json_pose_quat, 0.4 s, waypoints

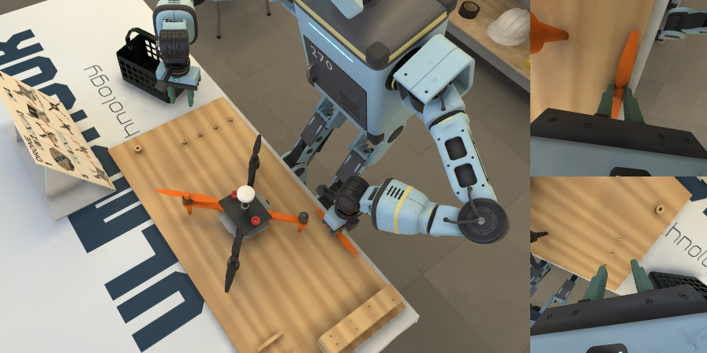R 468 -229 962, 0 1 -100, 70 -71 0, 42. L 274 301 778, 0 0 -100, -100 0 0, 18. Base. Camera 858 602 1946, -37 -41 -83, -80 59 7
{"right": {"position": [0.468, -0.229, 0.962], "rotation": [0.003, -0.926, -0.378, -0.002], "gripper": 0.042}, "left": {"position": [0.274, 0.301, 0.778], "rotation": [0.001, -0.707, 0.707, 0.002], "gripper": 0.018}, "base": [0.000, 0.000, 0.000]}

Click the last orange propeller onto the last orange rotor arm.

{"left": {"position": [0.302, 0.280, 0.891], "rotation": [-0.003, -0.809, 0.588, 0.003], "gripper": 0.000}}
